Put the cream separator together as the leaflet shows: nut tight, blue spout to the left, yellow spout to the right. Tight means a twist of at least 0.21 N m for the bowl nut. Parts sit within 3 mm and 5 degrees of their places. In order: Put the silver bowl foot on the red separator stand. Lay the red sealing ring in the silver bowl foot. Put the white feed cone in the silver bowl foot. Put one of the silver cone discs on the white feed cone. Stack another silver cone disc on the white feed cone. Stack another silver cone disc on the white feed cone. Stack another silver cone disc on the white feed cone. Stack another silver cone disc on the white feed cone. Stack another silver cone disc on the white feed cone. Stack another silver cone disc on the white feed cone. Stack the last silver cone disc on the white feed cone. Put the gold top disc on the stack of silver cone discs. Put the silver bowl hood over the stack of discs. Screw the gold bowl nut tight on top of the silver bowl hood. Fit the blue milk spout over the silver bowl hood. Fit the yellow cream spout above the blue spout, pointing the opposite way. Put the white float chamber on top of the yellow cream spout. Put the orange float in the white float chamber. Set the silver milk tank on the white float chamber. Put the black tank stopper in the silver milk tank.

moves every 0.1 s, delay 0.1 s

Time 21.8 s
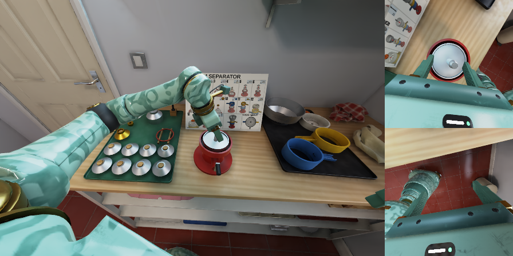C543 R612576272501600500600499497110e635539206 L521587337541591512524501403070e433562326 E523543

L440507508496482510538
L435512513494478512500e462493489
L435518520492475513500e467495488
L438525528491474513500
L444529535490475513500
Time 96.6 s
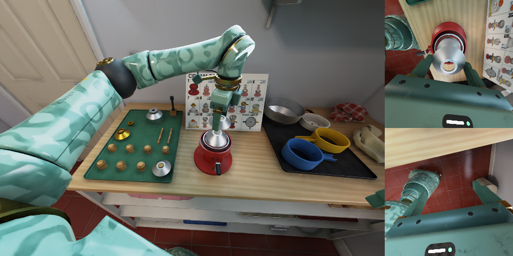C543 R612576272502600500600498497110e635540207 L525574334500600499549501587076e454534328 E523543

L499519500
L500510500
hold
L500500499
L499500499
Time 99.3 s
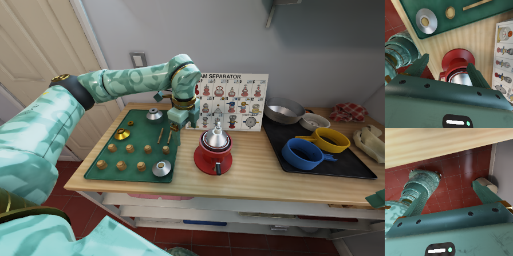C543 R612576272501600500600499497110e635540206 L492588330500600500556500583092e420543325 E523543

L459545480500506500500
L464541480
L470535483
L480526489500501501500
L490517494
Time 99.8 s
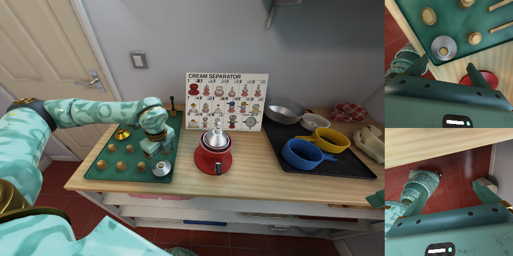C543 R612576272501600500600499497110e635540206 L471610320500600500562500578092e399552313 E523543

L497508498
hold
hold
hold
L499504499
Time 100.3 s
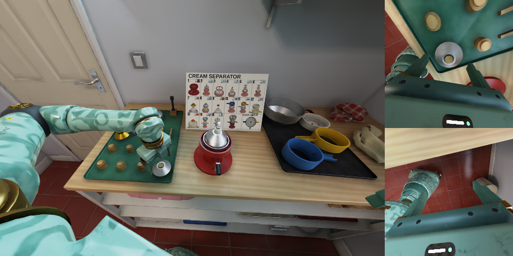C543 R612576272502600500600498497110e635540207 L469615319499600500563501578092e397554312 E523543

L499509499
L499515500
L500518500
L500515500
L500509500500500499478
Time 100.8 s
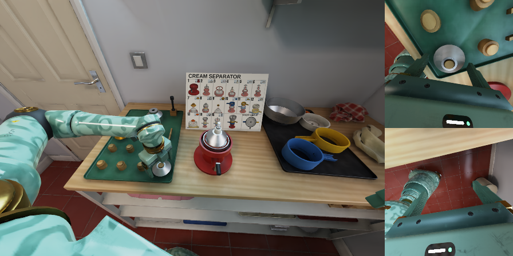C543 R612576272502600500600498497110e635540206 L468622319499600500563501578092e397556311 E523543

L500505499
hold
hold
L499499500
L499493500500500501493
L500483500500500500504
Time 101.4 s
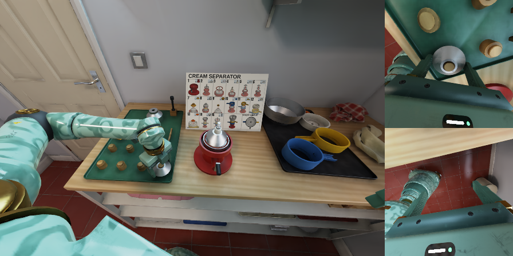C543 R612576272502600500600498497110e635540207 L468623319500600500563500578076e397557311 E523543

L505467501500499500500
L509453502500498500500
L518445506500496500500e517479515
L526441509499493500500e528475521
L534441512499492501500
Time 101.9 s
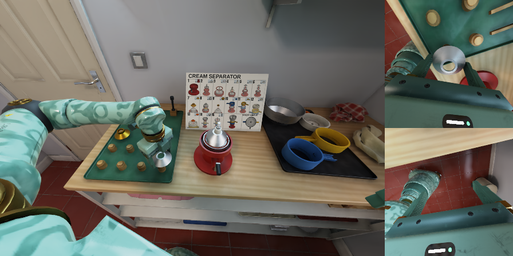C543 R612576272502600500600498497110e635540207 L473604320500600500560500580076e400550314 E523543

L540444513500492500500
L546450514500492500500
L551457515500492500500
L556468515500492500500
L559480513501493499500
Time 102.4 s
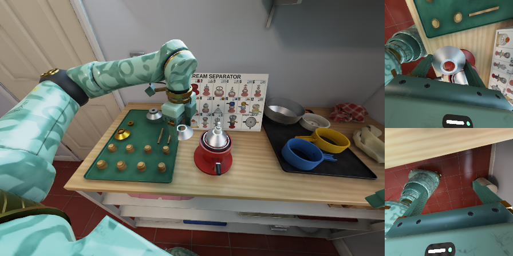C543 R612576272502600500600498497110e635540207 L495576328499600499548501588076e424536326 E523543

L557490511501495499500
L551497510
L536503507
L521508505
L509518502
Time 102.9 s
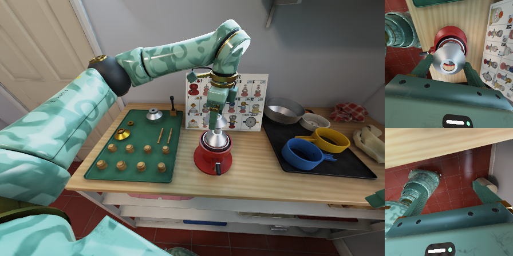C543 R612576272502600500600498497110e635540207 L522571334499600499541502591076e451531328 E523543

L502526501
L500525500
L499519500
L499510499
hold
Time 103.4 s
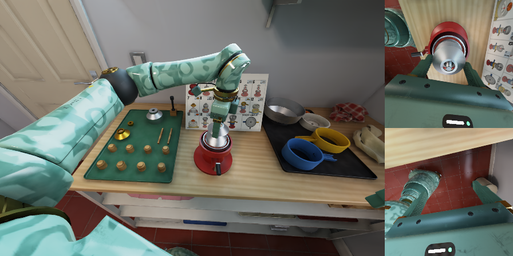C543 R612576272502600500600498497110e635540206 L525582334499600499541501591076e453539329 E523543

hold
L500499500
L500500500
L500505499
L500511499
L499512499
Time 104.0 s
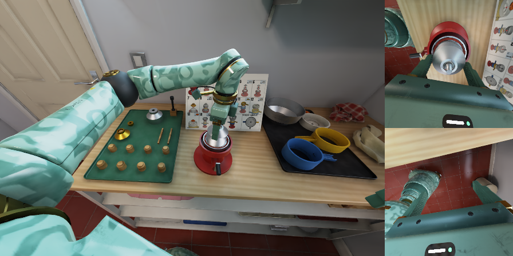C543 R612576272502600500600498497110e635540207 L525585334499600499541501591076e453541329 E523543

L499510500500500500514
L500506500500500500512
hold
hold
L499498499
L499494499
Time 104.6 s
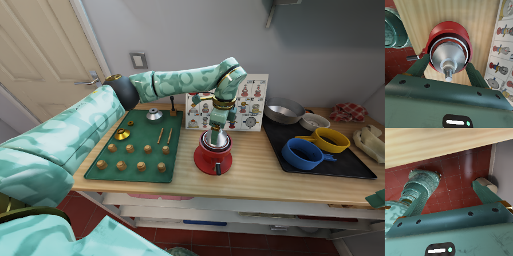C543 R612576272502600500600498497110e635540207 L525588334499600499541501591088e453542329 E523543

L498489500
L490488503
L479491507
L464493513
L452495517
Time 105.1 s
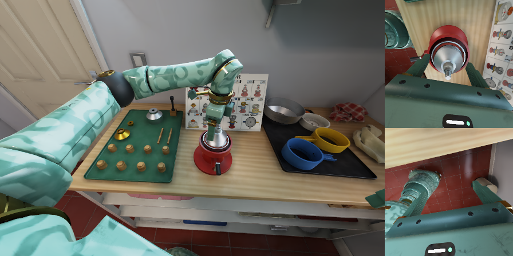C543 R612576272501600500600499497110e635540207 L520584336500600500541501591088e448540329 E523543

L445497519
L441498521500500500472
L439499522
L438501521
L437504520
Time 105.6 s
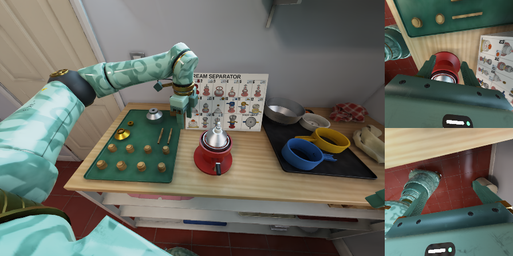C543 R612576272501600500600499497110e635540206 L491583346500600500541500591060e422539326 E523543

L437507519
L438510519
L439513518
L440516516
L440519515
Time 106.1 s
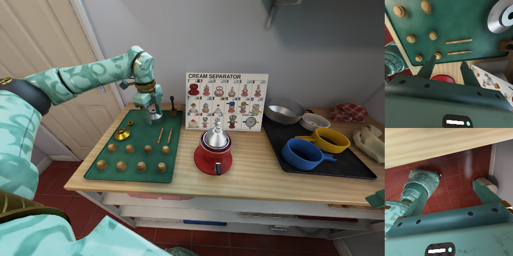C543 R612576272501600500600499497110e635540206 L457587357500600499541500591060e399540314 E523543

L441522514
L442524513
L443526513
L444526512
L451522509
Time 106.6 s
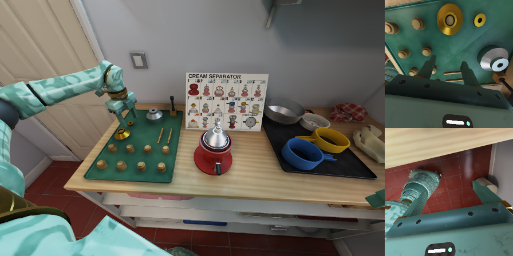C543 R612576272502600500600498497110e635540207 L425600365500600499541501591060e387543304 E523543

L462517507
L477513505
L489510502
L496505501
L499501500
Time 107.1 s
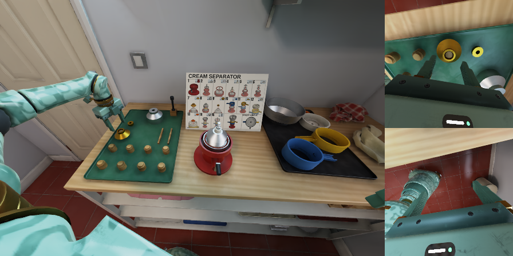C543 R612576272502600500600498497110e635540206 L408609368500600499541501591060e384545300 E523543

hold
hold
L500503500
L500508500
L500515500
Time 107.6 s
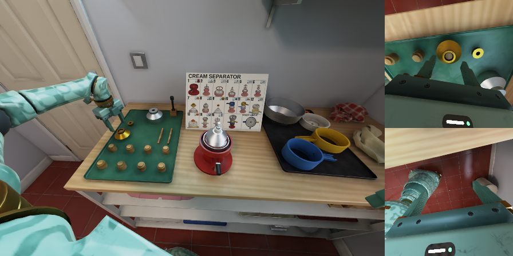C543 R612576272502600500600498497110e635540207 L407610368500600500541501591060e384545301 E523543

L500518500
L500515500
L500510500500500500469
L500505500
hold
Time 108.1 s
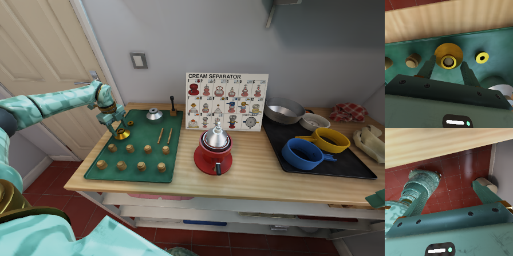C543 R612576272502600500600498497110e635540207 L408618368500600499541501591045e386547302 E523543

hold
L500498499
L500492499500500500494
L501485499
L508478497
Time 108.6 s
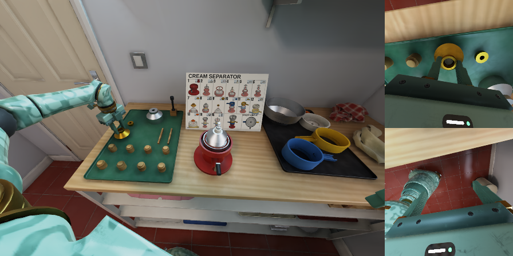C543 R612576272502600500600498497110e635540206 L408616368500600499541501591034e385547301 E523543

L518472495
L532466491
L543462488
L550461485
L553462483e512489514
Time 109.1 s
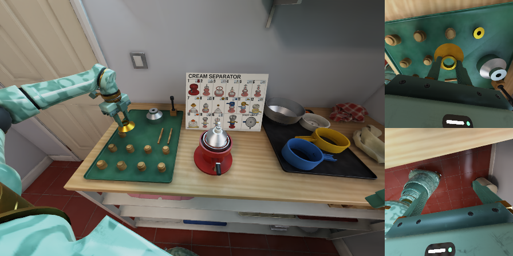C543 R612576272502600500600498497110e635540207 L423599364500600500541500591034e385544302 E523543

L553464483
L554464484
L556465484
L557466484
L558469484
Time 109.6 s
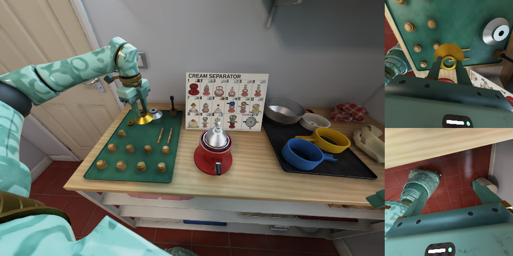C543 R612576272502600500600498497110e635540207 L452579355499600500541500591034e394538311 E523543

L558471483
L559475483
L560479482
L561484481
L562489481
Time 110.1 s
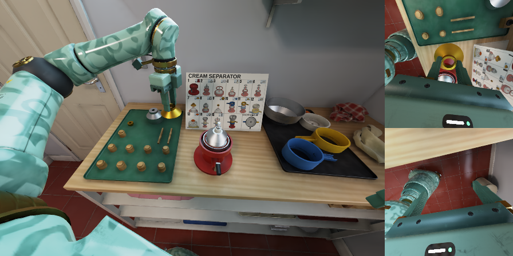C543 R612576272502600500600498497110e635540207 L488565345499600499541501591034e421530325 E523543

L562495481
L561500481
L557503483
L549504485
L535505490
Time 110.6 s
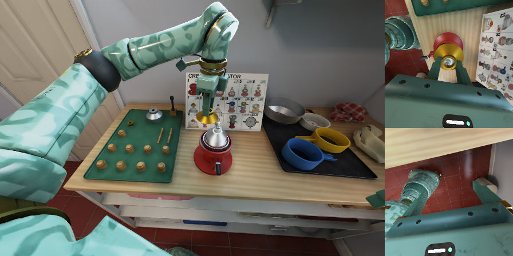C543 R612576272502600500600498497110e635540207 L517564336499600499541501591034e445528328 E523543

L520507494
L508515498
L502523500
L500523500
L499518500
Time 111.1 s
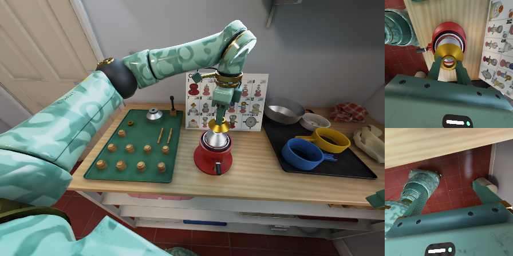C543 R612576272502600500600498497110e635540206 L525572334500600499541501591034e454533328 E523543

L499510500
hold
hold
hold
L499505499
L499511499
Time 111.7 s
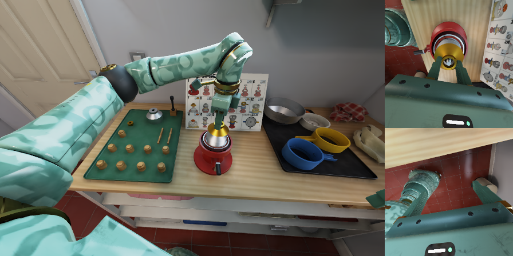C543 R612576272502600500600498497110e635540206 L525576334500600499541501591034e453537329 E523543

L499514500
L499512500500500500516
L500507500
hold
hold
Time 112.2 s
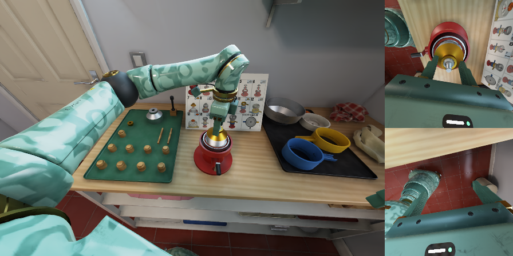C543 R612576272502600500600498497110e635540206 L524582334500600499541501591050e453540329 E523543

L499498499
L499493499
L498487500
L493486504
L485489509
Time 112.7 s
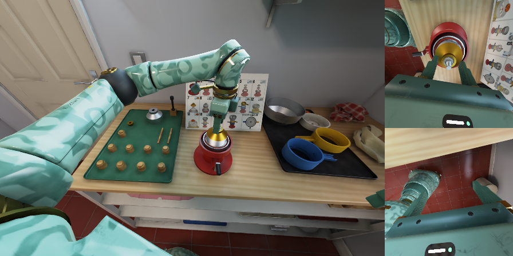C543 R612576272502600500600498497110e635540206 L524578335500600499541501591050e453538329 E523543

L471494517501501501500
L459499524501504503500
L449502531502508506500
L444505535504511508540
L444508537505513508540
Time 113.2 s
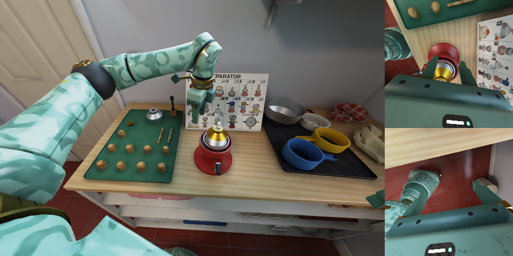C543 R612576272502600500600498497110e635540206 L504577347494600502548501587050e439534329 E523543

L446510539506514509540
L448513541507514509530
L450517543507514508500
L453520544507514508500
L455522546507513507500
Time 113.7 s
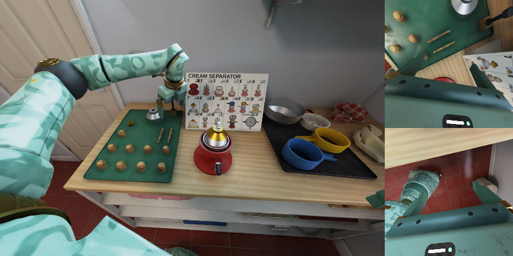C543 R612576272502600500600498497110e635540206 L475585369482597516569501572110e423532326 E523543

L457525546508513507500
L458527547508513507500
L460528547508512505500
L463528544507509503500
L467525538504505502500
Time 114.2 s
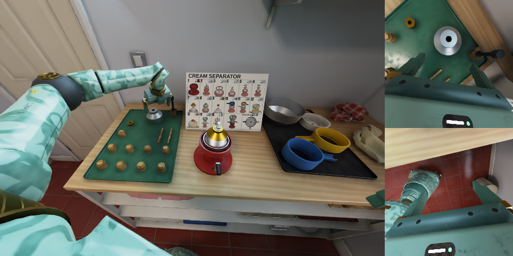C543 R612576272502600500600498497110e635540206 L452599394477592532584502555110e416540324 E523543

L473520530502502501500
L484515519
L493511510
L498505504
hold
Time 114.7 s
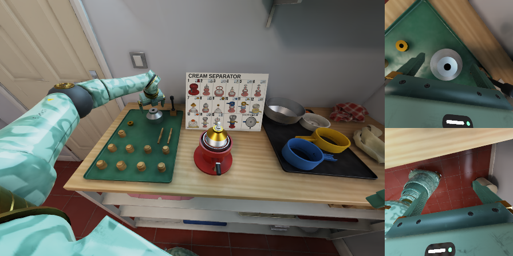C543 R612576272502600500600498497110e635540206 L442609405477591535585502552110e419547325 E523543

L500500499
hold
L500501500
L500507500
L500514499
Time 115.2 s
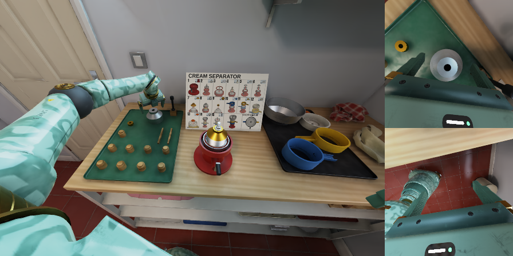C543 R612576272502600500600498497110e635540206 L442609405477591535585502552110e419547325 E523543

L500522498
L500526499
L500523499
L500517499
L500509499
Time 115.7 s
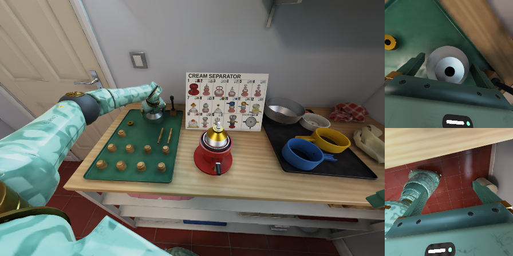C543 R612576272502600500600498497110e635540206 L442621405477591535585502552110e421553325 E523543

hold
hold
L500499500500500500476
hold
hold
hold
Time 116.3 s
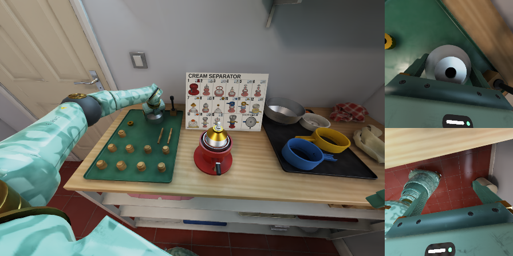C543 R612576272502600500600498497110e635540206 L442623405477591535585502552092e422554325 E523543

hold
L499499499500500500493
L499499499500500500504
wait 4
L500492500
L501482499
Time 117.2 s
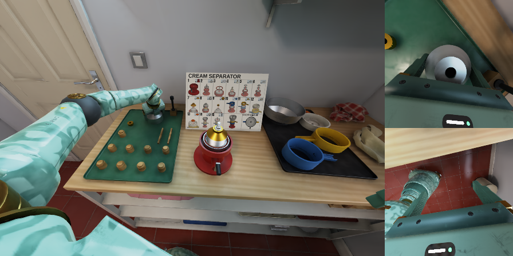C543 R612576272502600500600498497110e635540206 L442622405477591535585502552093e421554324 E523543

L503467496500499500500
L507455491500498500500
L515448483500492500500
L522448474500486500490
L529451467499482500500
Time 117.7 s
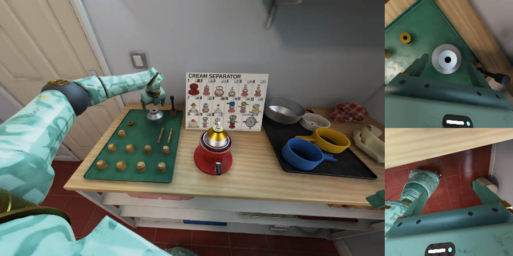C543 R612576272502600500600498497110e635540207 L447601400474590534581501559087e418544324 E523543

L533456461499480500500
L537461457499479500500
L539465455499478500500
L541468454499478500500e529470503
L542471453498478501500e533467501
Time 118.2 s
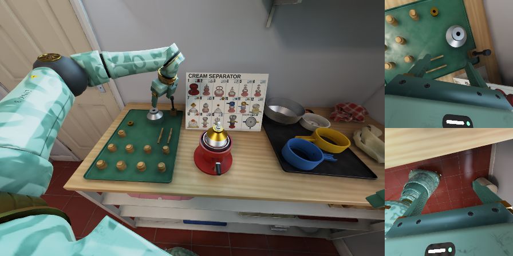C543 R612576272502600500600498497110e635540207 L466579378464591523554500584084e424530326 E523543

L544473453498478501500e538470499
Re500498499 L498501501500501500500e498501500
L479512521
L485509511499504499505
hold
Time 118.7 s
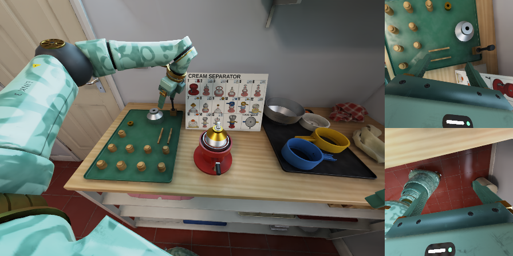C543 R613576272502600500600498497110e635539206 L473575371462591518544501590084e431523325 E523543

hold
L496502504500500500497
L488506512500501500500
L479511523500507500500
L473515531500513500524
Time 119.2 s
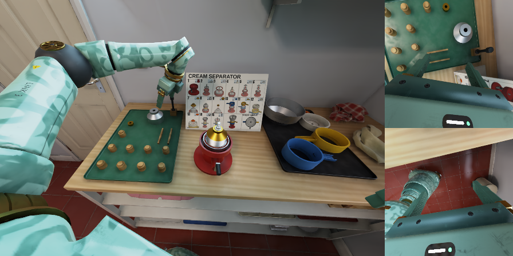C543 R612576272502600500600498497110e635539206 L470577375462591519546501589086e430524326 E523543

L467522539500519500500
L465530543500524501500
L466539541501526501500
L469544536501525500500
L473542529501519500500
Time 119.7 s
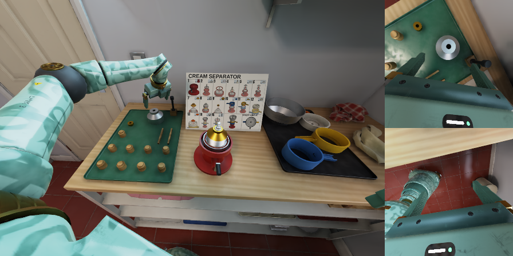C543 R612576272502600500600498497110e635539206 L452593396471591531577502564110e421535325 E523543

L478537523501512500500
L486528514
L494518506
L498508501
hold
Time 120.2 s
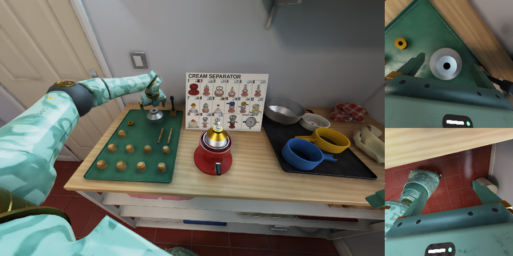C543 R612576272502600500600498497110e635539206 L444609404476591535585502552110e420545325 E523543

hold
hold
L499507499
L499515499
L499522499
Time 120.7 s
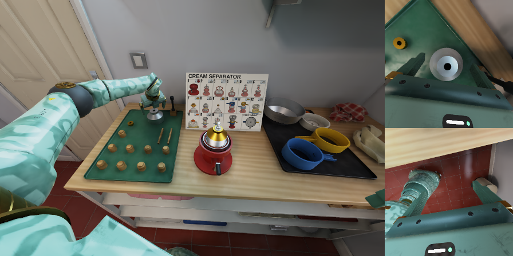C543 R612576272502600500600498497110e635539206 L443611404476590535585502552110e419546325 E523543

L499525500
L499522500
L500517499
L500509499
hold
